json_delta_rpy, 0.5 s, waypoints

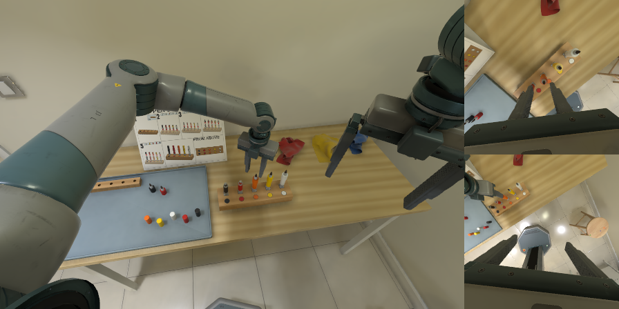R 394 -201 488, -1 0 -100, -34 -94 0, 128. L 615 18 187, 0 0 -100, -27 -96 0, 44. Base. Camera 135 13 815, 65 13 -75, 19 -98 0

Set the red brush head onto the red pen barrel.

{"right": {"position": {"x": 0.0, "y": 0.9, "z": 0.4}}, "left": {"position": {"x": -22.8, "y": 127.1, "z": 34.3}, "rotation": {"roll": 0.0, "pitch": 0.4, "yaw": 48.8}}}
